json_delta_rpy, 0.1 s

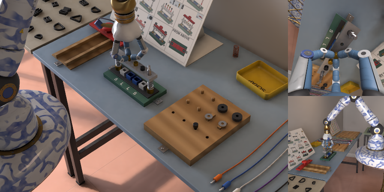R 502 48 98, 1 -1 -100, 100 -1 1, 10, tips 0 -13 132, 11 6 132, -11 6 131. Base. Camera -204 -871 988, 47 57 -67, 74 -67 -5

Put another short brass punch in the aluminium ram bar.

{"arm": {"position": {"x": 0.2, "y": 0.1, "z": -1.6}, "grip": 0.00}}
